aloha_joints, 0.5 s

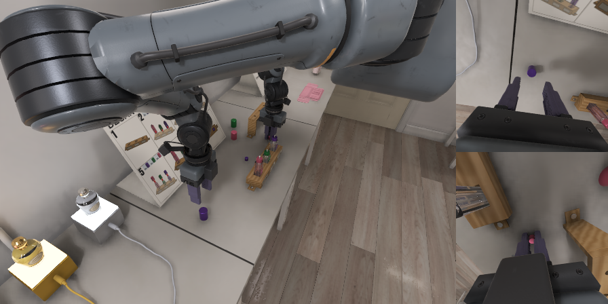R joints 61 46 -113 111 -53 -33 65, 286 -217 813, 0 0 -100, 99 -11 0, 13. L joints 86 50 -124 122 -58 -21 -23, 323 246 913, 0 0 -100, 1 -100 0, 46. Torso joints 617. Camera 46 624 1440, 35 -68 -64, -89 -46 0
[1.494, 0.874, -2.161, 2.127, -1.018, -0.368, -0.403, 0.49, 1.072, 0.796, -1.978, 1.936, -0.932, -0.580, 1.131, 0.13, 0.617]

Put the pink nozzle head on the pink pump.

[1.494, 0.874, -2.161, 2.127, -1.018, -0.368, -0.403, 0.49, 1.121, 0.832, -1.948, 2.027, -1.025, -0.570, 1.204, 0.08, 0.617]
